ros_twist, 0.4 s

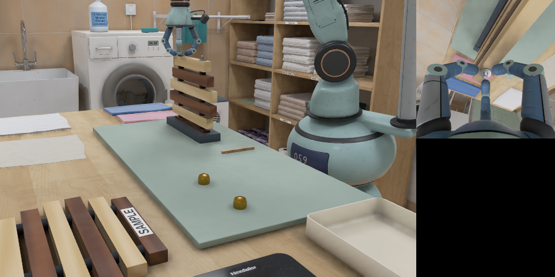R 299 -344 245, 0 0 -100, 99 -13 0, 28, tips 0 -22 132, 19 10 132, -19 11 132. Base. Camera 1039 795 363, -58 -77 -28, -80 60 1

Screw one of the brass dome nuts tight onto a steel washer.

twist: {linear: {x: 0.000, y: 0.000, z: 0.030}, angular: {x: 0.00, y: 0.00, z: 0.02}}
gripper: {position: 0.031}
thumb: {thumb_x: 0.000, thumb_y: 0.000, thumb_z: 0.000}
index: {index_x: -0.001, index_y: 0.000, index_z: 0.002}
middle: {middle_x: 0.000, middle_y: 0.000, middle_z: 0.000}
cmd_vel: {linear: {x: 0.000, y: 0.000}, angular: {z: 0.000}}
